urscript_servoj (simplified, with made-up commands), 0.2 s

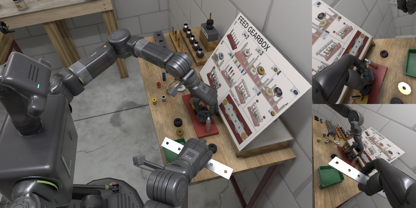R joints 106 59 -82 118 -96 44 -162, 508 -108 138, 25 28 -93, 62 69 37, 26, tips 15 25 124, 24 66 125, 6 67 125, -10 43 56, -22 42 51. L joints 110 37 -91 91 85 -60 23, 598 97 75, 0 0 -100, -82 57 0, 12, tips 15 -32 123, 24 -58 125, 7 -60 125, -9 -40 59, -21 -39 54. Torso joints 183. Base. Camera 404 -448 782, 2 67 -74, 98 -14 -10
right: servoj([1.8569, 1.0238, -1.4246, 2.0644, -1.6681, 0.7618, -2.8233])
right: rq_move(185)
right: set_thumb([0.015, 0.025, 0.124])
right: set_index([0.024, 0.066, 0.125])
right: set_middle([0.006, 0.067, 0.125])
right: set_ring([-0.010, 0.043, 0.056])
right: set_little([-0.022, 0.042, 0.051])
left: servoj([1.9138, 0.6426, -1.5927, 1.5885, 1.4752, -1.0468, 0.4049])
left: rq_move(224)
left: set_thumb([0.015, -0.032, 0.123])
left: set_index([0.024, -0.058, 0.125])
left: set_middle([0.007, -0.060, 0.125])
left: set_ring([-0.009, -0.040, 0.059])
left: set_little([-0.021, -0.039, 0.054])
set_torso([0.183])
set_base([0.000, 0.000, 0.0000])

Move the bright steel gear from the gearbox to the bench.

right: rq_move(225)
right: set_thumb([0.018, 0.050, 0.116])
right: set_index([0.023, 0.054, 0.123])
right: set_middle([0.005, 0.056, 0.121])
right: set_little([-0.021, 0.042, 0.051])
left: servoj([1.9164, 0.6401, -1.5907, 1.5852, 1.4788, -1.0514, 0.4029])
left: rq_move(255)
left: set_thumb([0.016, -0.042, 0.120])
left: set_index([0.023, -0.052, 0.123])
left: set_middle([0.006, -0.053, 0.122])
left: set_ring([-0.009, -0.041, 0.057])
left: set_little([-0.021, -0.039, 0.053])
set_base([0.000, 0.000, 0.0002])
